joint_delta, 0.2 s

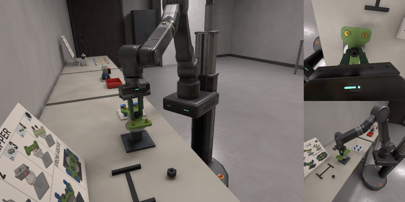R joints -18 44 69 0 67 128, 628 121 1003, 0 0 -100, 94 -33 0, 27. Torso joints 487. Base. Camera 1111 656 1323, -69 -64 -35, -67 74 -5

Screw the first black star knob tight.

R500501499500502755487 B500500500
